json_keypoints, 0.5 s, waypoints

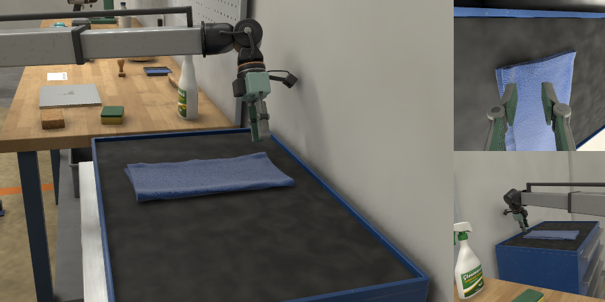R 991 -392 1027, 2 -51 -86, 3 -86 51, 30. Camera 610 -1343 1403, 28 88 -38, 96 -29 4
{"arm": {"points": [989.4, -330.6, 1130.8, 990.4, -370.0, 1014.7, 991.9, -413.1, 1040.2]}}

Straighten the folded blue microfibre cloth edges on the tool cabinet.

{"arm": {"points": [935.9, -333.7, 1207.4, 935.3, -300.5, 1078.4, 939.0, -413.9, 1101.1]}}
